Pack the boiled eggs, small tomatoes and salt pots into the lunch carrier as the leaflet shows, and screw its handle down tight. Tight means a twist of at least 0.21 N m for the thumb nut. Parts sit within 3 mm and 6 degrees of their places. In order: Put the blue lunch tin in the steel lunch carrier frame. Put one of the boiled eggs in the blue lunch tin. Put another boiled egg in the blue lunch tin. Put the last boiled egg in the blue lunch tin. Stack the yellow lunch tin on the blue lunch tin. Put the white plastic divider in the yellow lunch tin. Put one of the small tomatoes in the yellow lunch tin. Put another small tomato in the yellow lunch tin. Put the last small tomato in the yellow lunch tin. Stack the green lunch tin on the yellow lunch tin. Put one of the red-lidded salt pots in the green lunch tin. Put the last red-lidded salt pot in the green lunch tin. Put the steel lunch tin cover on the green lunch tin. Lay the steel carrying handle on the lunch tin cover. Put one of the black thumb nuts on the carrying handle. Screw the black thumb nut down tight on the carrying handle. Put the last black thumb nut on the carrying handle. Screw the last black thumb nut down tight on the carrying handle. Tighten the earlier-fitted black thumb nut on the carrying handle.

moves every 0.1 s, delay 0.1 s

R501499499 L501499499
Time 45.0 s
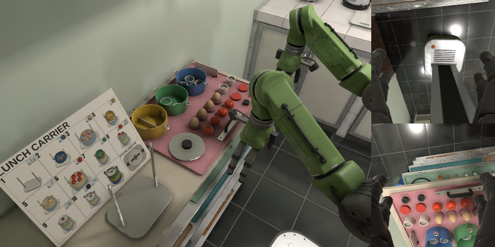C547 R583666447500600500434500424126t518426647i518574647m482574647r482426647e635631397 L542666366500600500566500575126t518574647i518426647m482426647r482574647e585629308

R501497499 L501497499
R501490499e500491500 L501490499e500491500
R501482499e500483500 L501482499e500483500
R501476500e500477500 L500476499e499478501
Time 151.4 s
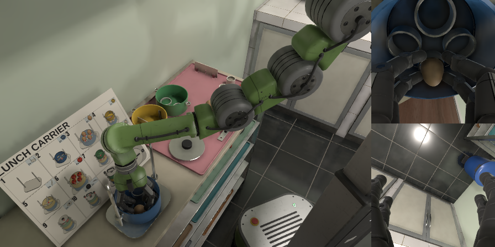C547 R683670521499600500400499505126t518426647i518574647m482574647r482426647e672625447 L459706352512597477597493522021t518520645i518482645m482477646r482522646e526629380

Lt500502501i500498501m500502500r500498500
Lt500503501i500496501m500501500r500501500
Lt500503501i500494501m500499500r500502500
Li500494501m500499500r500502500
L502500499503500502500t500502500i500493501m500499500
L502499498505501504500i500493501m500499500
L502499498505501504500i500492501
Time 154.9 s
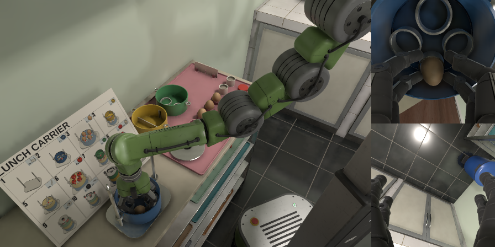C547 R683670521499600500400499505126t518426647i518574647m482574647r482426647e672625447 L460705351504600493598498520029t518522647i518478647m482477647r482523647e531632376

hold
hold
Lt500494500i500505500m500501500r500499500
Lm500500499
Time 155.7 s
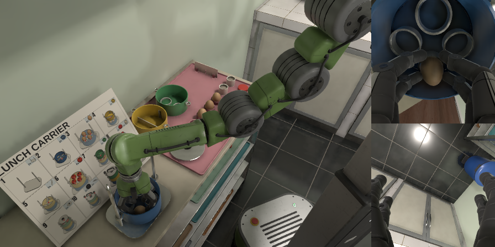C547 R683670521499600500400499505126t518426647i518574647m482574647r482426647e672625447 L460705351504600493598498520014t518514647i518484647m482476646r482523647e531632376

Lt500497498i500506497m500508498r500490497
Lt500494496i500510495m500513496r500485495
Lt500494497m500514496r500486495
Lm500513496
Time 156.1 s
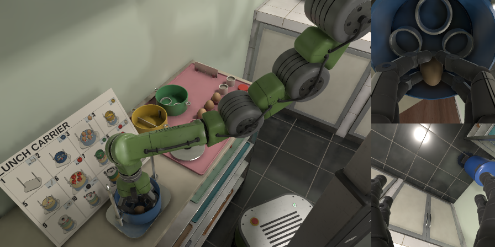C547 R683670521499600500400499505126t518426647i518574647m482574647r482426647e672625447 L460705351504600493598498520001t518509644i518492643m482477646r482520646e531632376

hold
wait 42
L501498500
L501496501
L501494501
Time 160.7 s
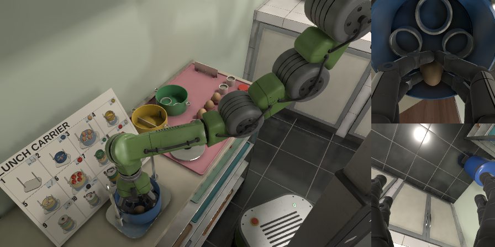C547 R683670521499600500400499505126t518426647i518574647m482574647r482426647e672625447 L460705351504600493598498520000t518508643i518494642m482478646r482520646e531632376

L501494500
L500494499e500495500
L500495499
hold
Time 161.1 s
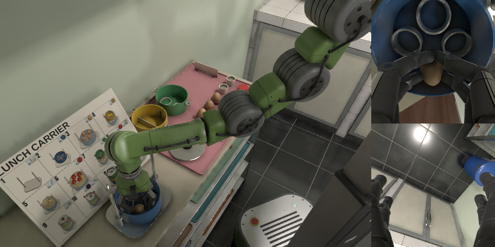C547 R683670521499600500400499505126t518426647i518574647m482574647r482426647e672625447 L460703351504600493598498520000t518508643i518494642m482478646r482520646e531631376

hold
hold
hold
L501499500497500499500
L501500501495500498500
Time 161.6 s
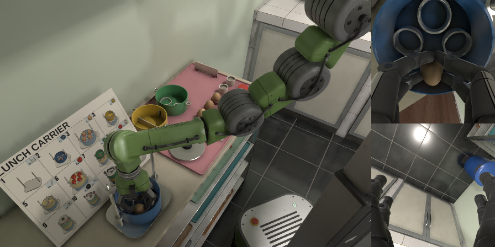C547 R683670521499600500400499505126t518426647i518574647m482574647r482426647e672625447 L459703351504600492598498520000t518508643i518494642m482478646r482520646e531630376

L500500502494500497500
L500500501494500496500
L500501501494500496500
L500502501494500496500
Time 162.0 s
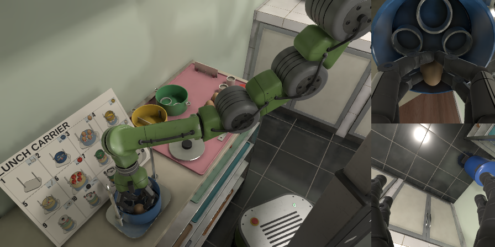C547 R683670521499600500400499505126t518426647i518574647m482574647r482426647e672625447 L459703352509598484598494521000t518508643i518494642m482478646r482520646e529629378

L501501501494500496500
L501500500494500497500
L501501500496500498500
L501501500
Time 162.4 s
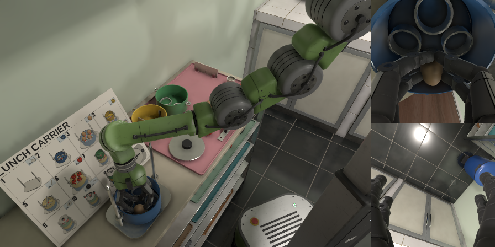C547 R683670521499600500400499505126t518426647i518574647m482574647r482426647e672625447 L459704352514596476597491522000t518508643i518494642m482478646r482520646e525628380

L502502500
L502502500
L501501499
hold
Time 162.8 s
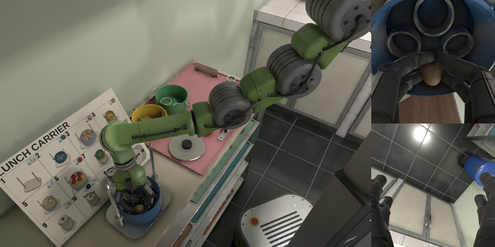C547 R683670521499600500400499505126t518426647i518574647m482574647r482426647e672625447 L459705352515596475597491521000t518508643i518494642m482478646r482520646e525628380

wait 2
L501499500
hold
L502500500
L502500500
L501501500
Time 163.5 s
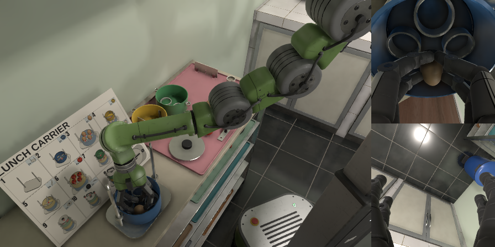C547 R683670521499600500400499505126t518426647i518574647m482574647r482426647e672625447 L459706352515596475597491521000t518508643i518494642m482478646r482520646e524628380

hold
hold
hold
hold
hold
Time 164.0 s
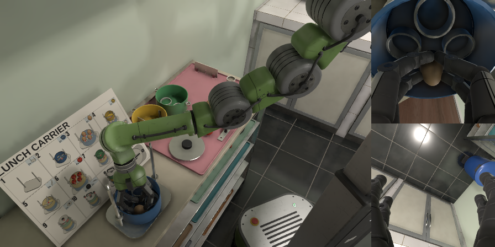C547 R683670521499600500400499505126t518426647i518574647m482574647r482426647e672625447 L459706352514596475597491521000t518508643i518494642m482478646r482520646e524628380

L502500499
L502500498
hold
hold
hold
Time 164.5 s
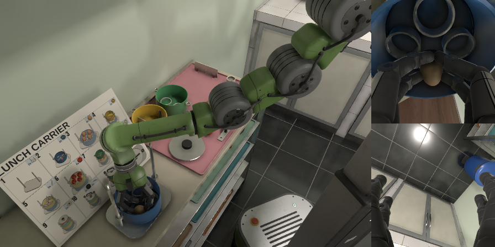C547 R683670521499600500400499505126t518426647i518574647m482574647r482426647e672625447 L459706352514596475597491521000t518508643i518494642m482478646r482520646e524628380

L501501499
hold
hold
hold
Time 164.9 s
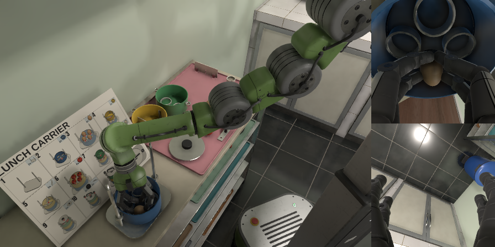C547 R683670521499600500400499505126t518426647i518574647m482574647r482426647e672625447 L459706352514596475597491521000t518508643i518494642m482478646r482520646e524628380

hold
Lt500500501i500499501m500510498r500490497
Lt500502501i500497502m500508498r500492498
Lt500503501i500496502m500506498r500494498
Lt500503501i500496502m500505499r500495499
Li500496501r500495499
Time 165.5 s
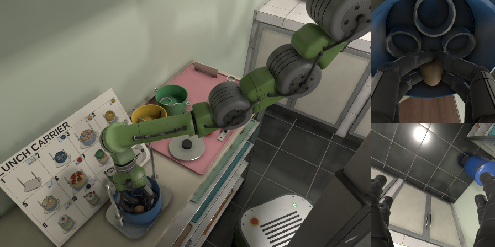C547 R683670521499600500400499505126t518426647i518574647m482574647r482426647e672625447 L459706352514596475597491521002t518509644i518492644m482477646r482520646e524628380

Lt500502501m500504499r500496499
hold
Lt500504500i500497500m500503499r500497499
L502500500t500508501i500492501m500501500r500500499
Lt500510501i500489501m500499500r500502500
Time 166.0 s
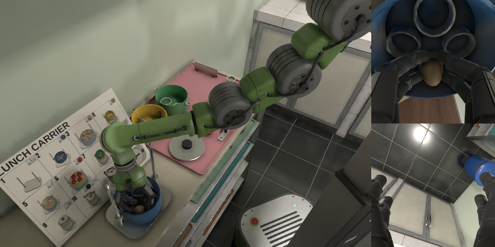C547 R683670521499600500400499505126t518426647i518574647m482574647r482426647e672625447 L459706352514596475597491521009t518513646i518488645m482477646r482521646e524628380

Lt500508501i500491501r500503500
hold
Lt500502500i500494501
Li500494502m500501501
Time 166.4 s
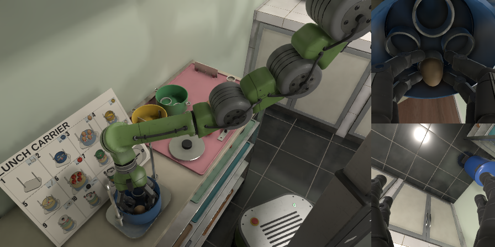C547 R683670521499600500400499505126t518426647i518574647m482574647r482426647e672625447 L460706352514596475597491521027t518523647i518480645m482476646r482524646e525628380

Li500493502
L501499499502500502500
L501498499504500504500i500493502
L502498498505500505500i500493502
L502497498506500505500
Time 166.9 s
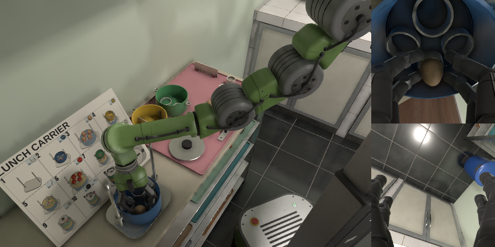C547 R683670521499600500400499505126t518426647i518574647m482574647r482426647e672625447 L460706352512597478598493521031t518523646i518477646m482476647r482524646e527629380

L502497498505500504500i500501500m500502499
L501497499503500502500i500503499
L501498499502500501500m500501499
L501499499501500501500
